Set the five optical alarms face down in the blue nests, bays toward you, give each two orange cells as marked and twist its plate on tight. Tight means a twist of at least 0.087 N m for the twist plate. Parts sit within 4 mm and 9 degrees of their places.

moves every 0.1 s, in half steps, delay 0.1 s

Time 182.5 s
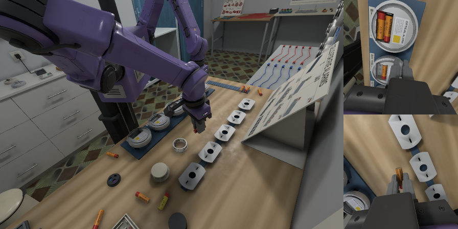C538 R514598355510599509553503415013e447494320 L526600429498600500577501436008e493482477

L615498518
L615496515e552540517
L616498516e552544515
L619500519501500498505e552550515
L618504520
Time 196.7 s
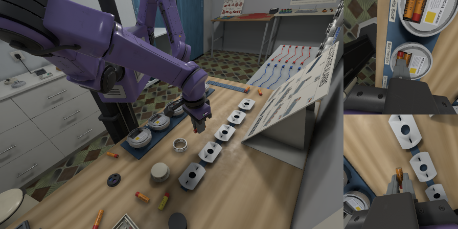C538 R514598355510599509553503415013e447494319 L506604427499600500577501436000e483479470

L499508502
L499508502
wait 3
L499504502
L499500502
L499492502
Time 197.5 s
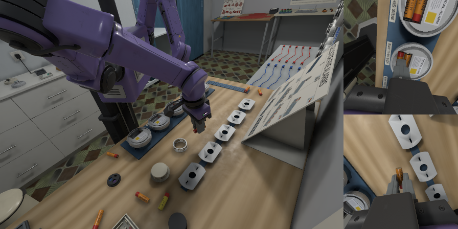C538 R514598355510599509553503415013e447494319 L506604428499600500577501436000e483479470

L502484501e504496518
L516480502e510496523
L532480504500500500514
L561488506500500500507
L582492508500500500495
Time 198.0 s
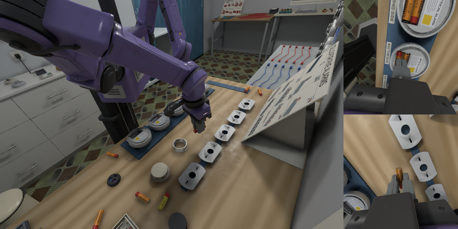C538 R514598355510599509553503415013e447494319 L509601428499600500577501436014e485479474

L600496511
L610494514500500500503
L613496517
L616496513500500500503e557534521
L617496512e557538518
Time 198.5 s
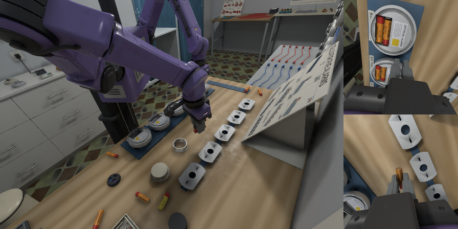C538 R514598355510599509553503415013e447494319 L530600431498600500577501436011e496484478

L620494509501500498503e556540516
L618496510
L617498512501500498503
L616500513
L617500512
